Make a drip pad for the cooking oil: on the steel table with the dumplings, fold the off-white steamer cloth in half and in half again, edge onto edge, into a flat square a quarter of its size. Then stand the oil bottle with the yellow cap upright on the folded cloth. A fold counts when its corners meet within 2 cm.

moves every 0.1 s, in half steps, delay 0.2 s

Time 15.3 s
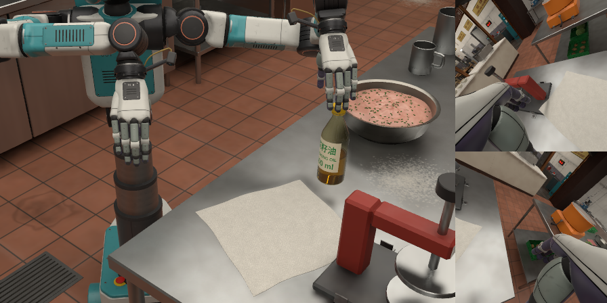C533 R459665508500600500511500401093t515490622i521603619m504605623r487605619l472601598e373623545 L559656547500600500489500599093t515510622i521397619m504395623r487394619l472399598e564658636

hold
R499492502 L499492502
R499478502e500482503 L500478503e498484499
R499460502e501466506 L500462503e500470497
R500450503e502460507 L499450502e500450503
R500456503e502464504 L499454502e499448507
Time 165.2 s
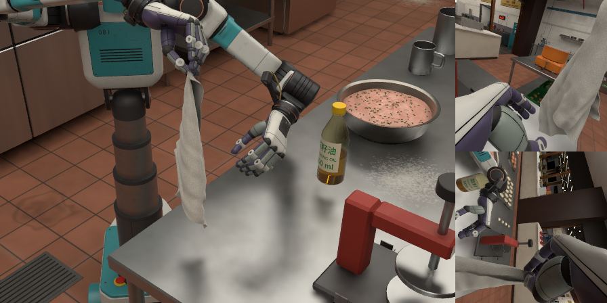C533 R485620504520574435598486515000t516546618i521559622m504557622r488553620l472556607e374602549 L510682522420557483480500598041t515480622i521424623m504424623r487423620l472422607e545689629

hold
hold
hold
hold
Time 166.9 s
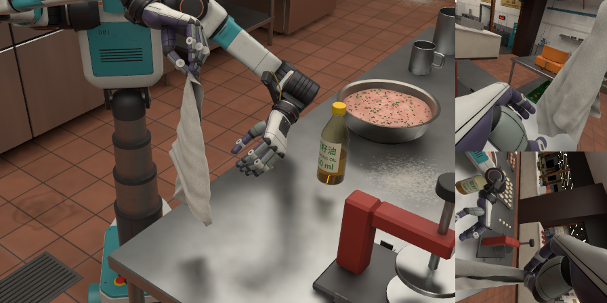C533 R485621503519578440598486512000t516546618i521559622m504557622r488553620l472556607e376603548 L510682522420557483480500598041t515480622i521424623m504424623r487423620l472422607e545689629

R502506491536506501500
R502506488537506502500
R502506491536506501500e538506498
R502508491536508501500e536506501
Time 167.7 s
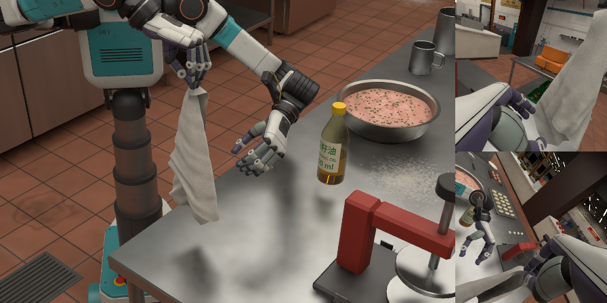C533 R486625501514598485599485495000t516546618i521559622m504557622r488553620l472556607e390608547 L510682522420557483480500598041t515480622i521424623m504424623r487423620l472422607e545689629

R501512496534510494500
R501510496535510493500
R502512494535512493500
R501512496535510493500
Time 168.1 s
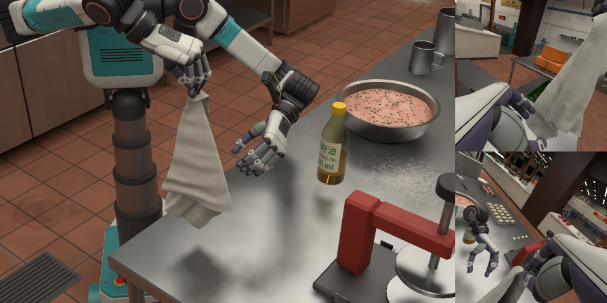C533 R486627501518598510597484484000t516546618i521559622m504557622r488553620l472556607e396611547 L510682522420557483480500598041t515480622i521424623m504424623r487423620l472422607e545688629

R500512497533510491500e518510500
R503510497532510493500e515508504
R501508496526508493500
R500508500522506495500
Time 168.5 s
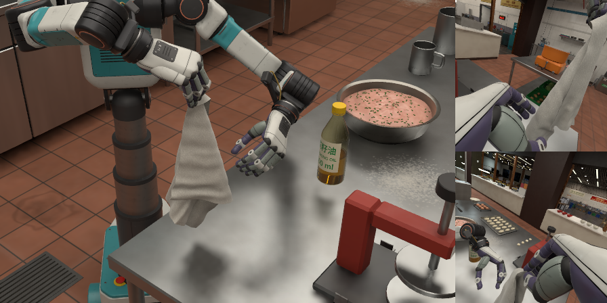C533 R487630500526590535595484472000t516546618i521559622m504557622r488553620l472556607e401615547 L510682522420557483480500598041t515480622i521424623m504424623r487423620l472422607e545689629

R500508500515506497500
R500502497508504499500t501509496
hold
R500498503501500498500
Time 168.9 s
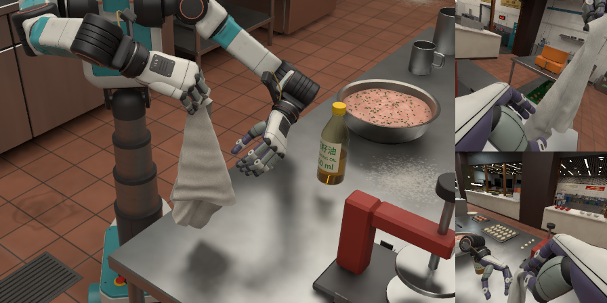C533 R487631500531582548592486464000t516546619i521559622m504557622r488553620l472556607e403618547 L510682522420557483480500598041t515480622i521424623m504424623r487423620l472422607e545688629

hold
hold
hold
hold
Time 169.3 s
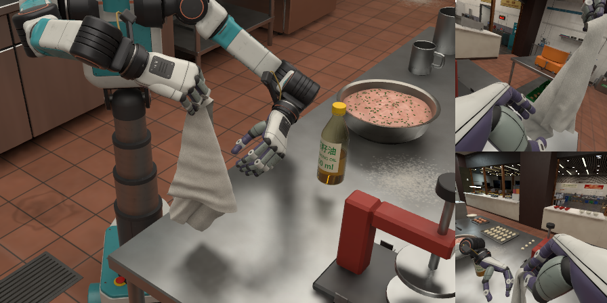C533 R487631500532581549592486463000t516546619i521559622m504557622r488553620l472556607e403618547 L510682522420557483480500598041t515480622i521424623m504424623r487423620l472422607e545688629

hold
hold
hold
hold
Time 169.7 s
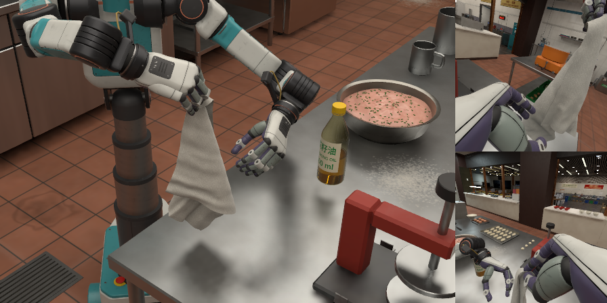C533 R487631500532581549592486463000t516546619i521559622m504557622r488553620l472556607e403618547 L510682522420557483480500598041t515480622i521424623m504424623r487423620l472422607e545688629

hold
hold
hold
hold
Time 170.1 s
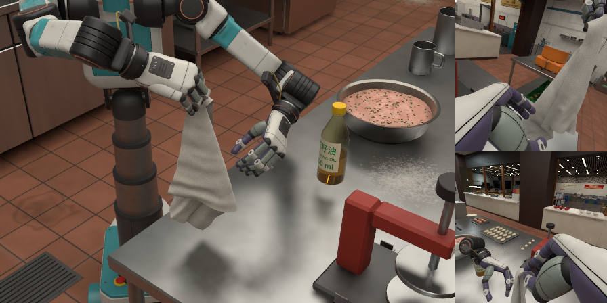C533 R487631500532581549592486463000t516546619i521559622m504557622r488553620l472556607e403618547 L510682522420557483480500598041t515480622i521424623m504424623r487423620l472422607e545688629

hold
hold
hold
hold
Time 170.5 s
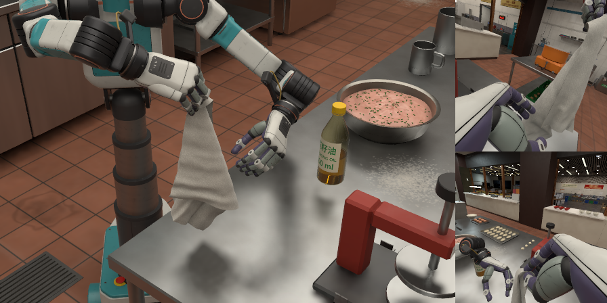C533 R487631500532581549592486463000t516546619i521559622m504557622r488553620l472556607e403618547 L510682522420557483480500598041t515480622i521424623m504424623r487423620l472422607e545688629

hold
hold
hold
hold
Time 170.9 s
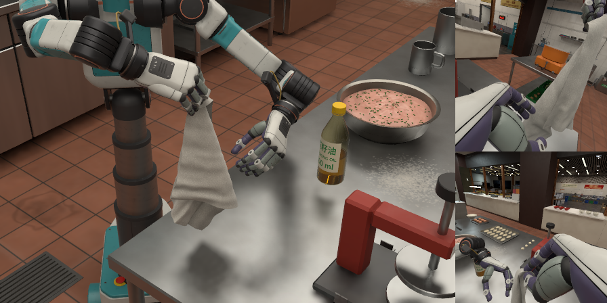C533 R487631500532581549592486463000t516546619i521559622m504557622r488553620l472556607e403618547 L510682522420557483480500598041t515480622i521424623m504424623r487423620l472422607e545688629

hold
hold
hold
hold
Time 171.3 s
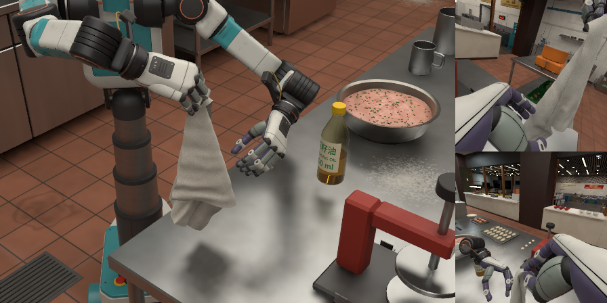C533 R487631500532581549592486463000t516546619i521559622m504557622r488553620l472556607e403618547 L510682522420557483480500598041t515480622i521424623m504424623r487423620l472422607e545688629

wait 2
R499496502 L500494500
R499482502e512498502 L499482502e503484500
R499464502e520488507 L499466502e505464504
R500454503e527470512 L500454503e505452504
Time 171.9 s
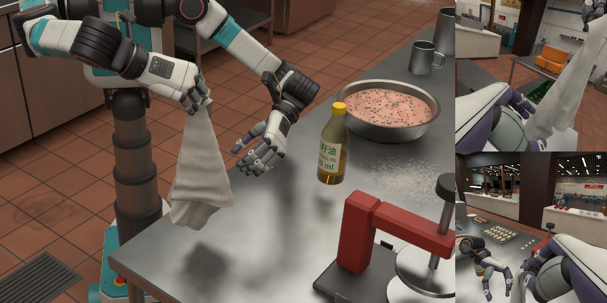C533 R487631500532581549592486463000t516546619i521559622m504557622r488553620l472556607e403618547 L510681521420557483480500598041t515480622i521424623m504424623r487423620l472422607e545688629

R500448503e533454517 L500448503e506448502
R499452502e528450516 L500452500e504452501
R500460500e520450514 L500460500e502458501
R500462500e521444515 L500462500e500458503
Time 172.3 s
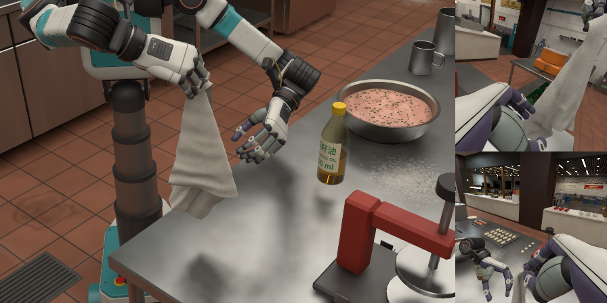C533 R487621500532581549592486463000t516546619i521559622m504557622r488553620l472556607e409612549 L510672522420557483480500598041t515480622i521424623m504424623r487423620l472422607e546679629

R500462500e518444515 L500464500e500456503
R502472501e509460508 L499472502e499462504
Re505480504 L499488502e499480504
Le500496503
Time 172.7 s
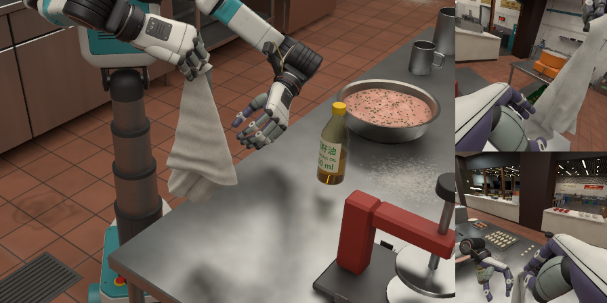C533 R487613500532581550592486463000t516546619i521559622m504557622r488553620l472556607e413600553 L510663522420557483480500598041t515480622i521424623m504424623r487423620l472422607e546669629

hold
hold
hold
hold
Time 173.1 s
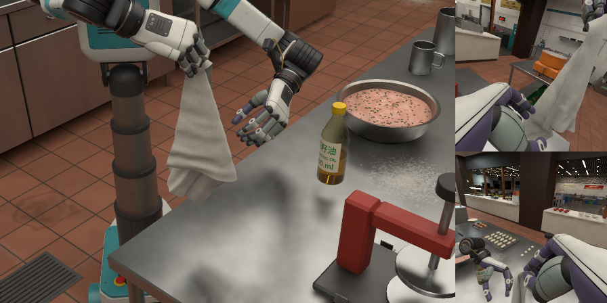C533 R487612500532581550592486463000t516546619i521559622m504557622r488553620l472556607e414597553 L510662521420557483480500598041t515480622i521424623m504424623r487423620l472422607e546666630

hold
hold
R497498500499502502500e486530491 L499500502i500502500m500502500r500502500l500501501
R497502500497506503500e473560480 L497502503500496500500t500498500i500503500m500501500
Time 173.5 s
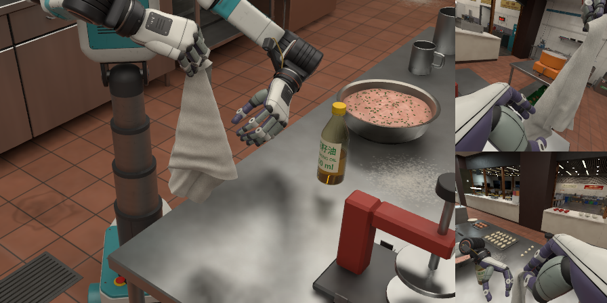C533 R487611500532581549592486463000t516546619i521559622m504557622r488553620l472556607e414597553 L510662522420557483480500598041t515480622i521424623m504424623r487423620l472422607e546666630

R496506499496512505500e462568476 L495504506500492500500t500493499i500506499m500502499e499498507
R495508503495518506500 L495504509500490500500t500501500i500501500m500501500e502506520
R495512506495524509500e450550479 L494508513500486500500t500501500i500499500
R495512503493528512500e446532484 L493506515500484500500t500502501
